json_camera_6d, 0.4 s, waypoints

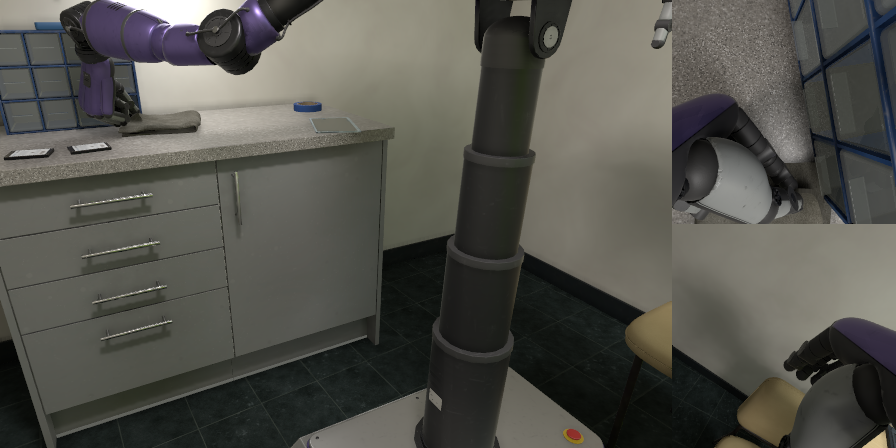R 846 -451 1158, 0 92 39, 89 -18 43, 168, tips 26 -19 216, 37 182 218, 7 183 219, -22 184 213, -49 181 180. L -671 -362 1552, 33 20 92, 51 -86 0, 0, tips 26 -69 219, 28 -95 221, 12 -78 116, -17 -73 103, -38 -71 94. Camera 1231, 0 -92 -39
{"right": {"position": [0.846, -0.451, 1.158], "rotation": [-0.461, -0.346, 0.817, 0.888, -0.178, 0.425], "gripper": 0.168, "thumb": [0.026, -0.019, 0.216], "index": [0.037, 0.182, 0.218], "middle": [0.007, 0.183, 0.219], "ring": [-0.022, 0.184, 0.213], "little": [-0.049, 0.181, 0.180]}, "left": {"position": [-0.671, -0.362, 1.552], "rotation": [-0.791, -0.469, 0.392, 0.512, -0.859, 0.005], "gripper": 0.000, "thumb": [0.026, -0.069, 0.219], "index": [0.028, -0.095, 0.221], "middle": [0.012, -0.078, 0.116], "ring": [-0.017, -0.073, 0.103], "little": [-0.038, -0.071, 0.094]}}

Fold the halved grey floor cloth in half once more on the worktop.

{"right": {"position": [0.846, -0.451, 1.158], "rotation": [-0.460, -0.346, 0.818, 0.888, -0.177, 0.424], "gripper": 0.168, "thumb": [0.026, -0.018, 0.216], "index": [0.037, 0.182, 0.218], "middle": [0.007, 0.183, 0.219], "ring": [-0.022, 0.184, 0.213], "little": [-0.049, 0.181, 0.180]}, "left": {"position": [-0.673, -0.363, 1.555], "rotation": [-0.804, -0.463, 0.372, 0.514, -0.857, 0.045], "gripper": 0.000, "thumb": [0.027, -0.079, 0.216], "index": [0.029, -0.086, 0.219], "middle": [0.012, -0.078, 0.116], "ring": [-0.017, -0.073, 0.103], "little": [-0.037, -0.072, 0.093]}}
